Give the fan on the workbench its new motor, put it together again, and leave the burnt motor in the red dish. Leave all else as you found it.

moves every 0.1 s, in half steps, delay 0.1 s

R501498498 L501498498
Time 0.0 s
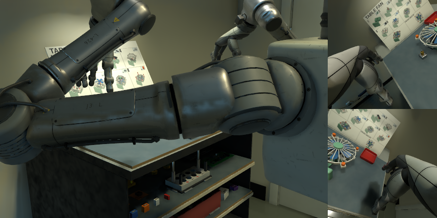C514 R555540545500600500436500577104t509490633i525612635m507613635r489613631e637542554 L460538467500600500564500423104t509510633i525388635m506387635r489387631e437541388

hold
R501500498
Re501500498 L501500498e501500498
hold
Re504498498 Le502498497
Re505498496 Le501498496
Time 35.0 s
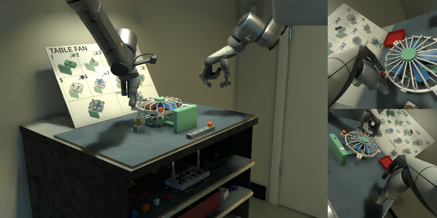C514 R547557550500600500405500531016t516528622i518573624m507547580r489544571e636448555 L476567529500600500503500400013t516470622i518428624m507453580r489456571e453462438

Lt501495500
Lt501495500i501505500
Lt501495500i500505500
Lt501495500i500505500
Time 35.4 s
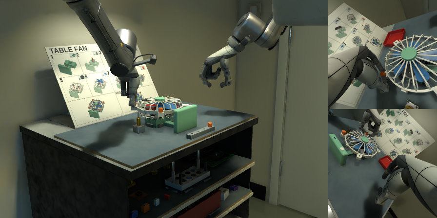C514 R547557550500600500405500531016t516528622i518573624m507547580r489544571e636448555 L476567529500600500503500400006t517465622i519433624m507453580r489456571e453462438

Lt500499500i500505500
Lt500498499i500502499
Lt501494498i501505497m500500499r500500498
Lt501490496i502509495m500500496r500500497
Lt501489496i502510495r500500497
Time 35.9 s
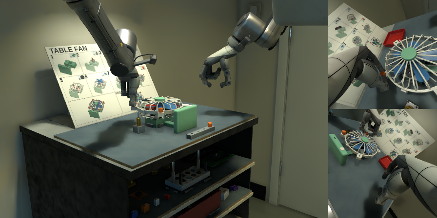C514 R547557550500600500405500531016t516528622i518573624m507547580r489544571e636448555 L476567529500600500503500400001t517463622i519437624m507453579r489456570e453462438

L500494497t501490497m500500497r500500497
L500484497t501490497m500500497r500500497
L500474497t501490496m500500497r500500497
L501480496t501490496i501509496m500500497r500500497
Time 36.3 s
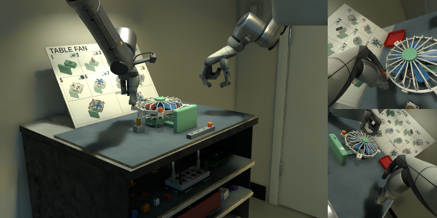C514 R547557550500600500405500531016t516528622i518573624m507547580r489544571e636448555 L476565529500600500503500400000t518461622i519438623m507453574r489456566e452461438

Lt501493498i501506498m500500497r500499497
Lt500496499i500504499m500500497r500499497
Lt500496498m500499498r500499498
L501494498500498500500r500499499
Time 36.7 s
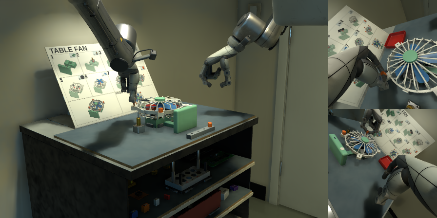C514 R547557550500600500405500531016t516528622i518573624m507547580r489544571e636448555 L476564529500600500503500400000t518461623i519438624m507453570r489455562e452459438

L504472495500490500500
L513452490500480500500t501494498e501460506
L542452472500466500500i501506497e500464503
L571464454500452500500t501492498m500499499r500499499e505482509
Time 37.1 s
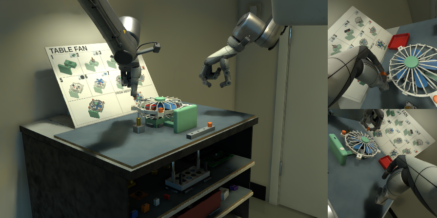C514 R547557550500600500405500531016t516528622i518573624m507547580r489544571e636448555 L478557528500600500514500401001t518462622i519437624m507452570r489455562e452455437

L591480441500442500500i502508496m500499498e514504521
L600492439500438500500t501490497i502509496e530522543
L605502437499434502500t501490496i502510495e541536555
L606500435497432500500t501490496r500500499e555546566
